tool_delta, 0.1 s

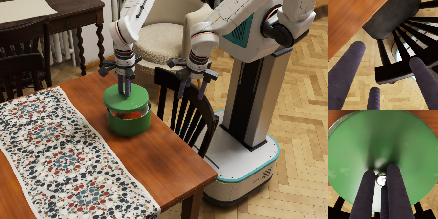R -110 803 1092, -1 100 0, -99 -1 13, 20. L 123 776 1063, -10 99 13, -11 -14 98, 70. Camera 937, 3 63 78, 100 -4 0

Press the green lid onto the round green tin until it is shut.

R514487501500501500480 L500500500
